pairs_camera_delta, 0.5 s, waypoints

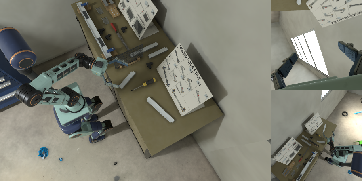R -73 -87 1133, 93 35 -7, 36 -89 29, 138. Base. Camera 1355, -1 -37 -93

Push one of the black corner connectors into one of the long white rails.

position x=+17 y=+28 z=+38 rotation rx=+6.3 ry=-9.0 rz=+19.0 | base forward=+0 left=+0 turn_left=+0.0
